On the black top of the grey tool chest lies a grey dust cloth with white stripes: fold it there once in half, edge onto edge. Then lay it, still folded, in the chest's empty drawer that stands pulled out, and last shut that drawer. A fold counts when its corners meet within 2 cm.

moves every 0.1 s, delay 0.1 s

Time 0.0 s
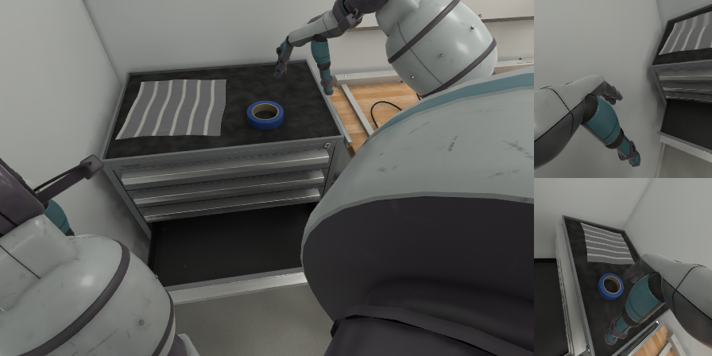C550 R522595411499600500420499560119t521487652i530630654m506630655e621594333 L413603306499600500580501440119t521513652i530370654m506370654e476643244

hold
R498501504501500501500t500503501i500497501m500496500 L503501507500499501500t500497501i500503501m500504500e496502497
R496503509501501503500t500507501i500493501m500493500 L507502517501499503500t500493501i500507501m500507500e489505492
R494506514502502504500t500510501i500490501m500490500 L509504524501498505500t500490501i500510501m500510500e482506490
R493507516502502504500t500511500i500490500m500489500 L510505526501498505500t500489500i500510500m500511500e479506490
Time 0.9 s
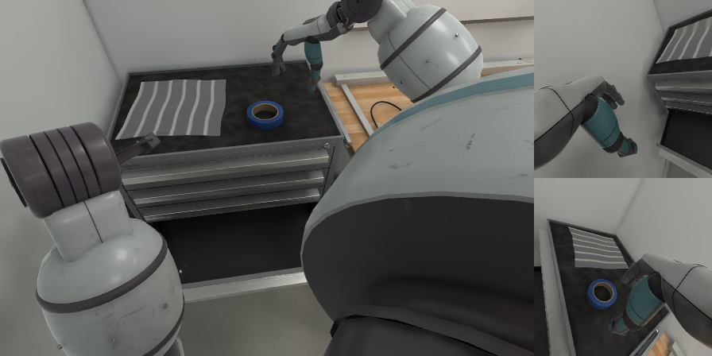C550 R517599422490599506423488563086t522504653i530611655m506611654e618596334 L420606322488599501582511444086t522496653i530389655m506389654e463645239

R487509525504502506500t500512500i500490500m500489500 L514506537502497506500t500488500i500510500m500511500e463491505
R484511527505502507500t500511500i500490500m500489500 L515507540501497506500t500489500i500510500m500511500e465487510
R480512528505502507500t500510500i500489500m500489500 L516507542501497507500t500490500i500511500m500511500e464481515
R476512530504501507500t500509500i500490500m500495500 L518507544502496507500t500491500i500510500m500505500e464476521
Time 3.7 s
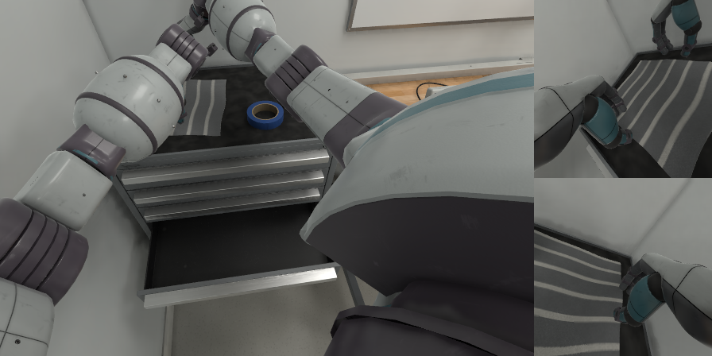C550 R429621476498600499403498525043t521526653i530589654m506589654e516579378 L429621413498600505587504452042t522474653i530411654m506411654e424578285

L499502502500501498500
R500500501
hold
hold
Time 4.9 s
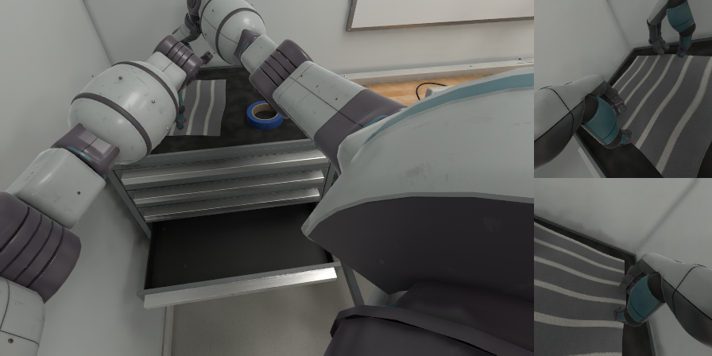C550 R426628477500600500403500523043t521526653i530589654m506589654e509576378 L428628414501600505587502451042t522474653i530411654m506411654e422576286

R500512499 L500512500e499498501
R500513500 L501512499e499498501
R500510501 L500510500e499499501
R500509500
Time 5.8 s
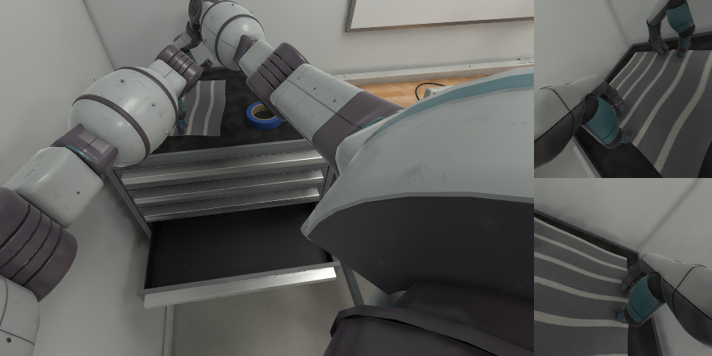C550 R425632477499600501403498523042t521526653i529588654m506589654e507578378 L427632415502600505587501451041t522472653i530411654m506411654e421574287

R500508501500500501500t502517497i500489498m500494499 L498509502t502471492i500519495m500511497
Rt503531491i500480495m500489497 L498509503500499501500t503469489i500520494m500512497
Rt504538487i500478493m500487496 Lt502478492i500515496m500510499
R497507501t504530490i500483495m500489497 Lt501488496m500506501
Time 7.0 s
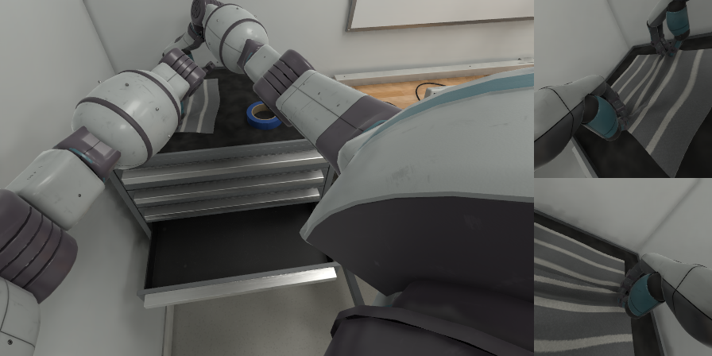C550 R426633477495600501403495523000t523554648i530571653m506567651e510581378 L428633415499600507587504451000t523447649i529429653m506431651e421575287

R500508501500500500500t503524489i499479491m501495498 L498508502500500501500t503476489i500521492m500506498
R499509501500499501500t503525489i500478491m501494498 L499508502
Lt502475488i498521491
R500508502 Lt502474488i497522491m501505498
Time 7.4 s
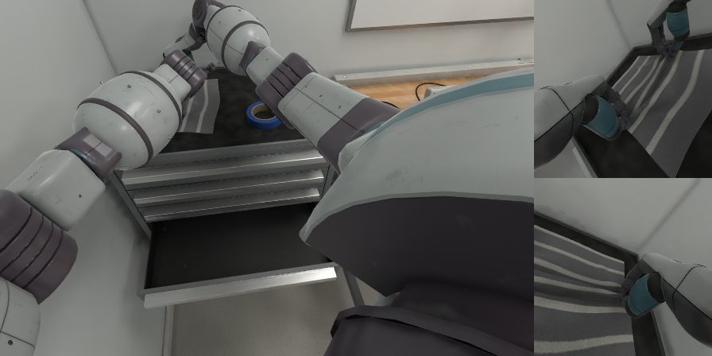C550 R426633476494600502403493523000t522553649i529571653m506566651e511582378 L427633415497600508587506451000t524447649i532430653m506435651e421575287

R500506501t503526488i497478491m500493498 L499506502499499500500
R500500501 L498500500
R500494501i496477490m500493497 L498494500t504473488i500523490m500505498
R501488502t503527487i498476490m501493497 L500488502i500524490m500506498
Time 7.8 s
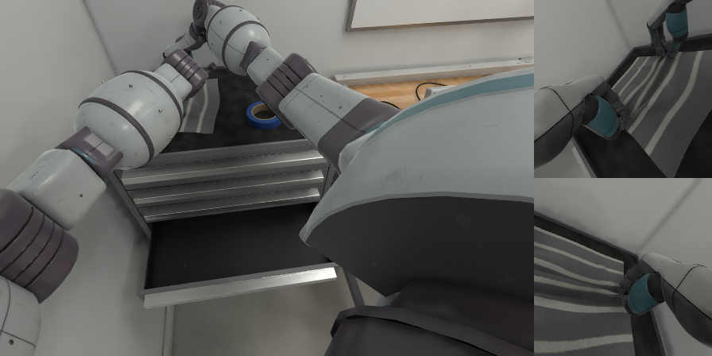C550 R426632476493600501403493522000t523554650i531570654m506565652e512582377 L428632415497600508587506452000t522447650i529430654m506435651e421575286

R503481501 L503482501t504473487e498486502
R507478499 L506479499t504472487i500525489m501507497e496479503
R506482499t505529486i504475489m500492496 L506482498e496480503
R503492500 L503491500i498525489
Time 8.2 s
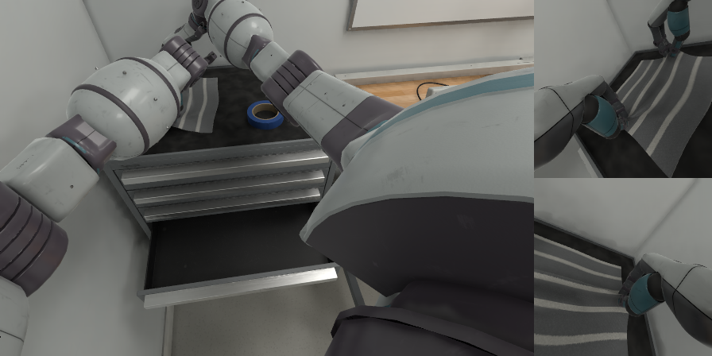C550 R427625476494600502403494522000t521553650i526571654m506565652e515581377 L429625415497600508587506452000t522447650i531430654m506435652e420569286

Lt503473487i490519492m500508497
hold
R500502501 Li492521490m501509496
Lt504472486m501509496
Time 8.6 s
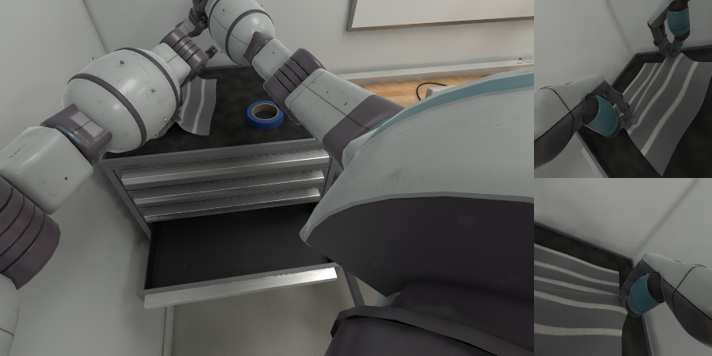C550 R428623476494600501403494522000t520553650i524571654m505564652e516580378 L429623415497600507587506452000t522445650i538434654m505435652e420567287

Li494523489
Li502527488m502512494
Lt509472487
hold
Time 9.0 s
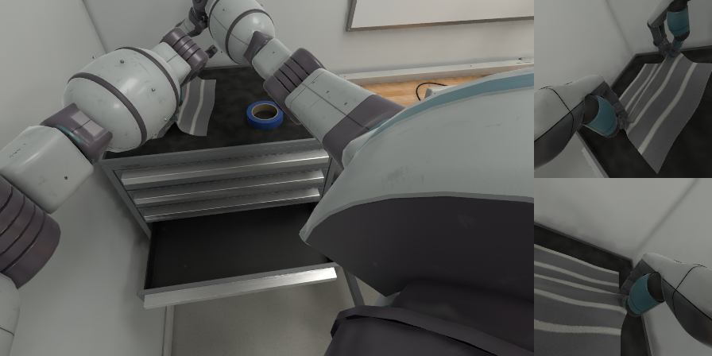C550 R428622476494600501403494522000t521553650i525571654m505564652e515580378 L429623415497600507587506452000t518444650i528430655m505431655e420567288

hold
Lm500514493
Li500528487
R503497499500501500500 L502497498
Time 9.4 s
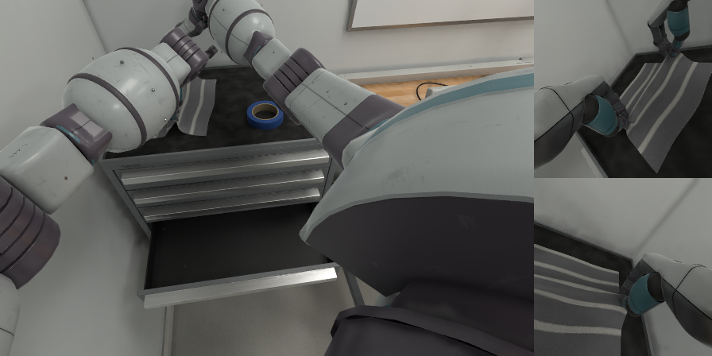C550 R428623476494600501403494522000t521553650i525571654m505564652e515580378 L429623415497600507587506452000t518444650i529430655m506431655e420567287

R507492499 L503492498
R512486499500502500500 L505486498t507472486
R516482497500502500500 L507481496m502513493
R521477495500503500500 L510476495
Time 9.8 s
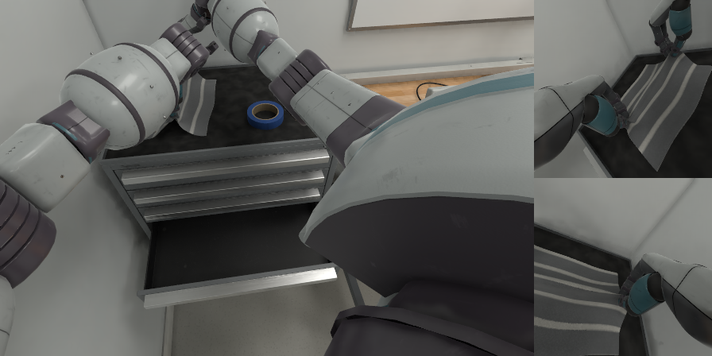C550 R431619475494600502403494524000t521553650i525571654m505564652e519581378 L431619414497600508587506452000t519443650i530430655m505432655e419565287

R526472494500504500500 L512472494500499500500e496481502
R533470491499504500500 L516471492e495471503
R539470489499504500500 L519471490499499500500e496473502
R542474487499504500500 L522474489e499483502
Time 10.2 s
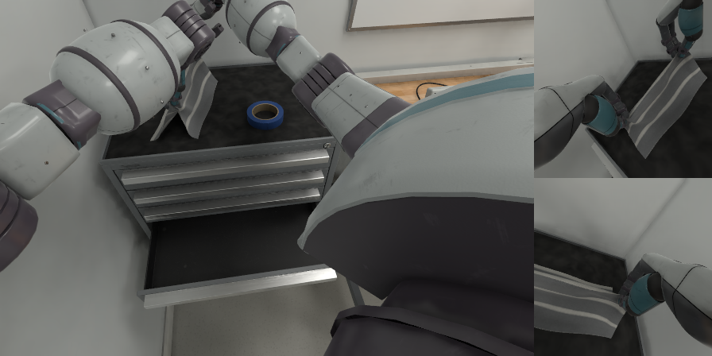C550 R441608473494600503404493529000t521553650i525571654m505564652e533583379 L436608412497600508588507453000t519443650i530430655m505432655e417558288

R542479486499504500500 L523478488499499500500e500485502
R538483486499504500500 L520483489499499500500e499479502
R532486488499504499500 L516486491e500481502
R525490490 L513490493e501489502
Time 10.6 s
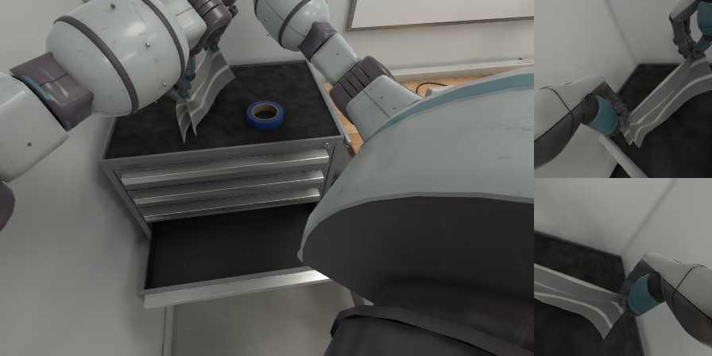C550 R458598467494600503406493535000t521553650i525571654m505564652e552584377 L445598407496600508588507454000t519443650i530430655m505432655e416550288

R520492492499502500500 L511492494
R513496495 L506496496499499500500
L502498499
hold
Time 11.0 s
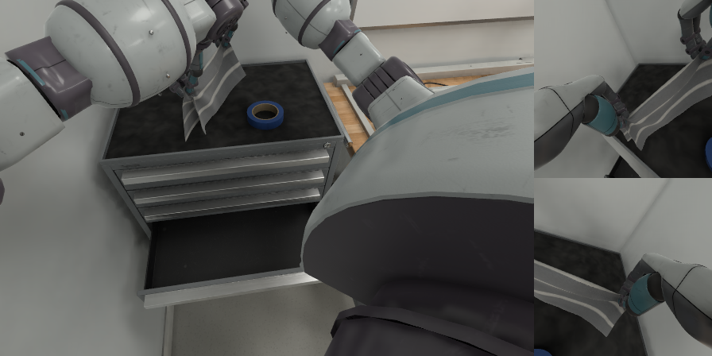C550 R466594463494600503408494538000t521553650i525571654m505564652e562584376 L450595404497600507589507454000t519443650i530430655m505432655e416547289

hold
hold
hold
R501500500 L501500499
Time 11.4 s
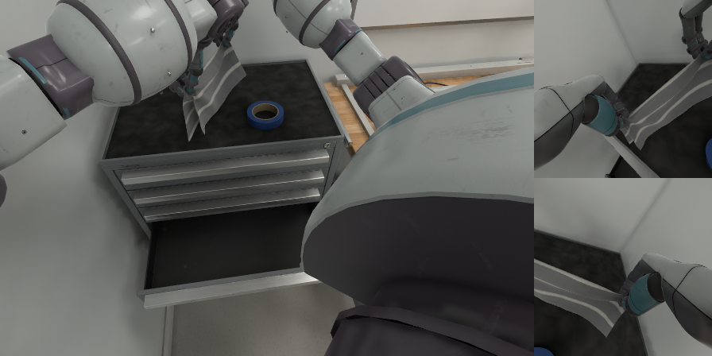C550 R467594463494600502408494538000t521553650i525571654m505564652e562583376 L450595405497600507589506455000t519443650i530430655m505432655e417546289

hold
hold
hold
hold
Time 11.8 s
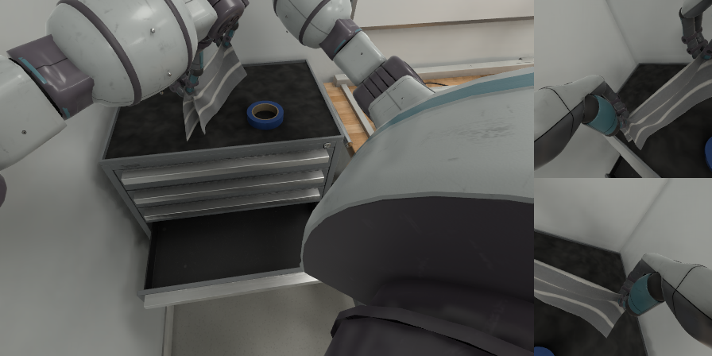C550 R467594463494600502408494538000t521553650i525571654m505564652e562583376 L450595404497600507589506454000t519443650i530430655m505432655e417546289

hold
hold
hold
hold
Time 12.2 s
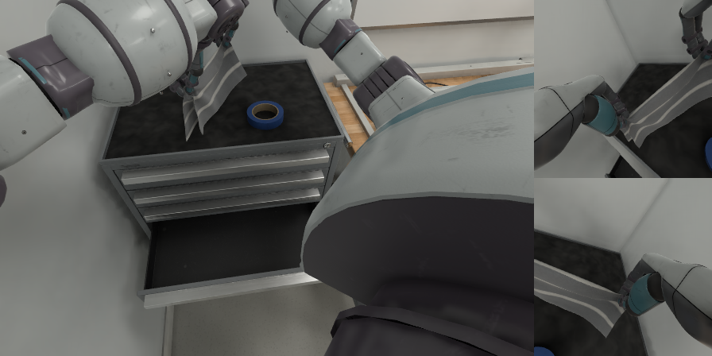C550 R467594463494600502408494538000t521553650i525571654m505564652e562583376 L450595404497600507589506454000t519443650i530430655m505432655e417546289

hold
hold
hold
hold
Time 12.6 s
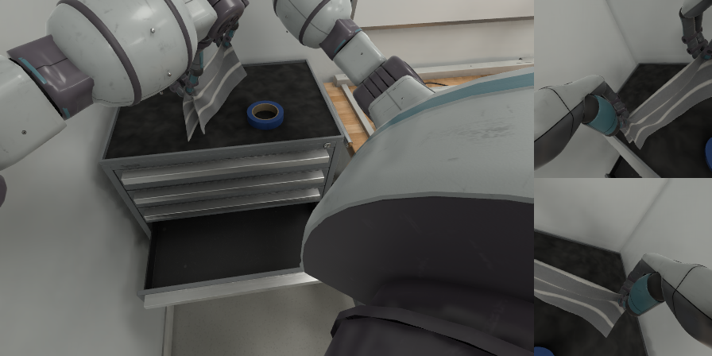C550 R467594463494600502408494538000t521553650i525571654m505564652e562583376 L450595404497600507589506454000t519443650i530430655m505432655e417546289

hold
hold
hold
hold
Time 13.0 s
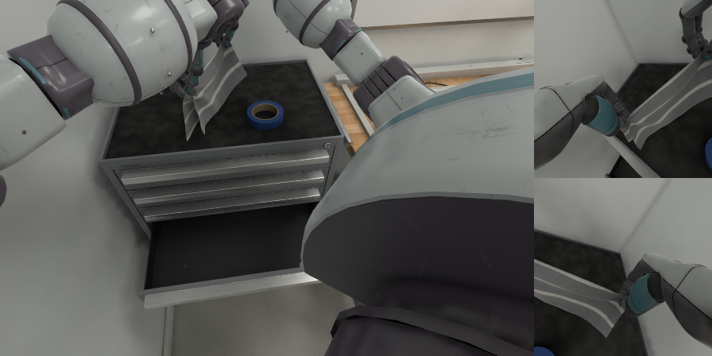C550 R467594463494600502408494538000t521553650i525571654m505564652e562583376 L450595404497600507589506454000t519443650i530430655m505432655e417546289

hold
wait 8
R495506501498500496500 L495506501498500495500
R490513503496500491500 L490513503496499491500e496502498
R483519505495500487500 L482519504494499488500e495499497
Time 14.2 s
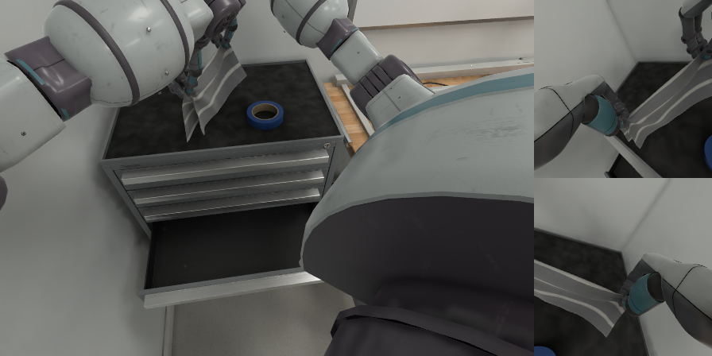C550 R465596463498600500407498537000t521553650i525571654m505564652e560583376 L449596405501600505589501454000t519443650i530430655m505432655e416547289

R478519506495500486500 L478519505493499487500e496502497
R472517506497500490500 L473517506495498490500e497507497
R469514506499500494500 L470515506498497494500e497509497
R467510506 L468512507500497498500e496506497
